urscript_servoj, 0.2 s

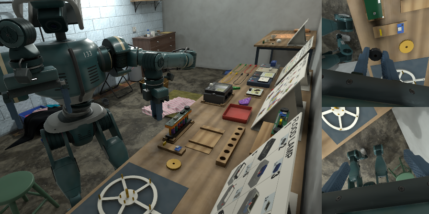R joints -36 142 57 112 -51 81 -122, 379 -161 1082, 0 0 -100, 0 -100 0, 110. L joints 79 53 -71 123 -90 102 -25, 373 197 948, 1 0 -100, 100 -7 1, 25. Torso joints 349. Base. Camera 969 -195 1328, -74 51 -44, 59 80 -6
servoj([-0.6275, 2.4791, 0.9866, 1.9502, -0.8825, 1.4176, -2.1290]) # right
rq_move(0) # right
servoj([1.3864, 0.9245, -1.2431, 2.1533, -1.5690, 1.7775, -0.4291]) # left
rq_move(198) # left
set_torso([0.349])
set_base([0.000, 0.000, 0.0000])

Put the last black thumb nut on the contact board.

servoj([-0.6266, 2.4800, 0.9874, 1.9506, -0.8821, 1.4182, -2.1280]) # right
servoj([1.4063, 1.0244, -1.2468, 2.1698, -1.5345, 1.7679, -0.1070]) # left
rq_move(255) # left
set_base([0.000, 0.000, 0.0004])
